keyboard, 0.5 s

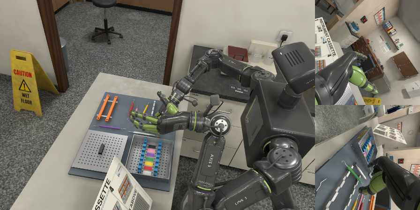R 81 884 803, -57 82 7, -14 -1 -99, 50, tips 15 4 125, 15 93 127, 6 43 74, -10 40 66, -22 39 59. L 15 506 532, -74 -3 68, 67 -10 73, 96, tips 15 12 123, 21 -106 124, 4 -106 125, -13 -107 122, -28 -104 102. Base. Camera 1839, 6 69 72, 100 -9 0

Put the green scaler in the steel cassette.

R> a1 f7 x26 thumb 0 18 0 index 0 -17 1
